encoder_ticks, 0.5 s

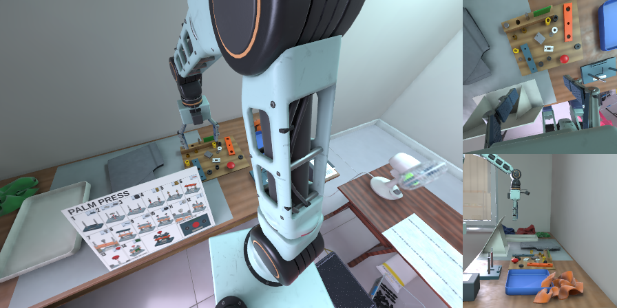R joints -21 16 -2 107 1 58 10, 447 147 278, -1 0 -100, 15 -99 0, 111. Torso joints 405. Base. Camera -6 119 736, 62 -13 -78, -21 -98 0
1807,2228,2023,3262,2058,2706,2164,111,405,0,0,2048

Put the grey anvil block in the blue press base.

1873,2394,2048,3115,2049,2686,1956,94,405,0,0,2048
